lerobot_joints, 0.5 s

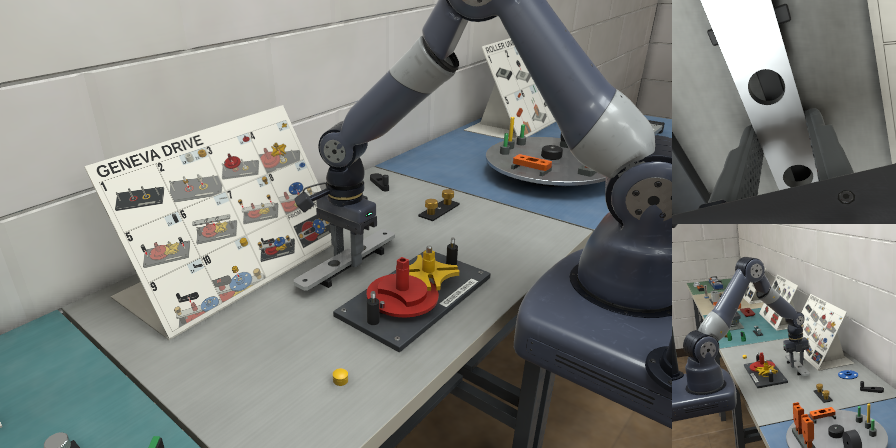R joints -19 48 86 0 46 -70, 506 157 873, 0 0 -100, 100 0 0, 35. Torso joints 532. Base. Camera -114 807 1406, 63 -63 -46, -72 -69 -4
{"j1.pos": -19.3, "j2.pos": 48.0, "j3.pos": 86.1, "j4.pos": 0.0, "j5.pos": 45.8, "j6.pos": -70.5, "grip.pos": 32, "t1.pos": 531.7, "forward.pos": 0.0, "left.pos": 0.0, "turn_left.pos": 0.0}

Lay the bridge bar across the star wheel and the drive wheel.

{"j1.pos": -22.5, "j2.pos": 32.5, "j3.pos": 98.0, "j4.pos": 0.0, "j5.pos": 49.3, "j6.pos": -67.3, "grip.pos": 0, "t1.pos": 531.8, "forward.pos": -0.1, "left.pos": -0.2, "turn_left.pos": 0.0}
